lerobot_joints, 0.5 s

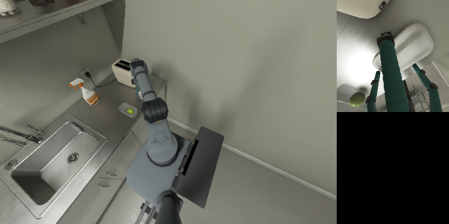R joints 48 -8 78 53 -15 57 -55, 538 -431 7, 0 0 -100, -1 -100 0, 128. Torso joints 937. Base. Camera -27 108 847, 25 -47 -84, -88 -47 0
{"j1.pos": 48.0, "j2.pos": -7.9, "j3.pos": 78.0, "j4.pos": 53.3, "j5.pos": -14.9, "j6.pos": 56.5, "j7.pos": -54.9, "grip.pos": 100, "t1.pos": 937.0, "forward.pos": 0.0, "left.pos": 0.0, "turn_left.pos": 0.0}

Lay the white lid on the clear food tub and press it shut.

{"j1.pos": 47.9, "j2.pos": -7.7, "j3.pos": 78.2, "j4.pos": 53.0, "j5.pos": -15.0, "j6.pos": 56.8, "j7.pos": -54.9, "grip.pos": 79, "t1.pos": 937.0, "forward.pos": 0.0, "left.pos": 0.0, "turn_left.pos": 0.0}
